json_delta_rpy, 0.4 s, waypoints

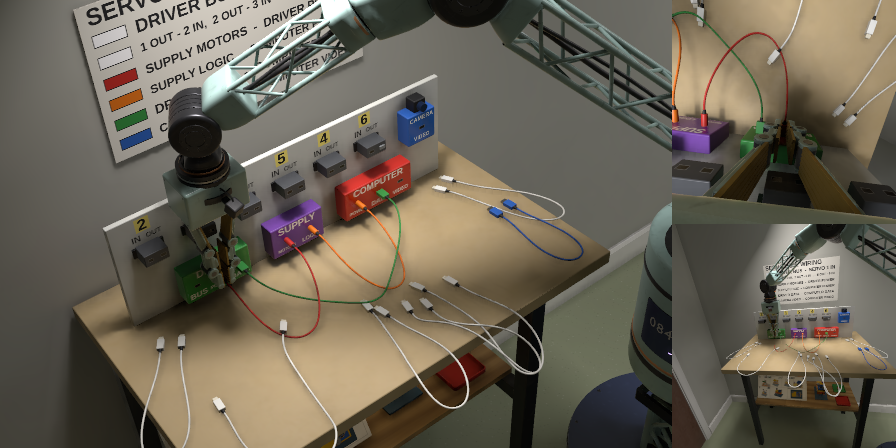R 820 -496 73, 0 -6 -100, 100 0 0, 10. Base. Camera 1314 684 1198, -41 -65 -64, -81 59 -8

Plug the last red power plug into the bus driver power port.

{"arm": {"position": {"x": 0.1, "y": -1.7, "z": 0.1}, "rotation": {"roll": -0.8, "pitch": 0.0, "yaw": -0.1}, "grip": 0.14}, "base": {"forward": 0.0, "left": -0.2, "turn_left": -0.1}}
